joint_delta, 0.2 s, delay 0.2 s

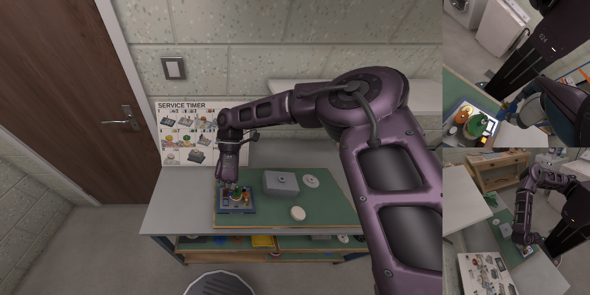R joints 114 -3 -129 82 156 -82 -134, 379 47 164, -2 0 -100, -99 -15 2, 9, tips 14 23 104, 13 52 105, 6 37 52, -9 36 47, -18 35 43. Torso joints 709. Base. Camera 132 19 573, 69 17 -70, 23 -97 0

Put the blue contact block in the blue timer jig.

R476424435445526523420491t501512497i502489497m500500500r500500500l500500500
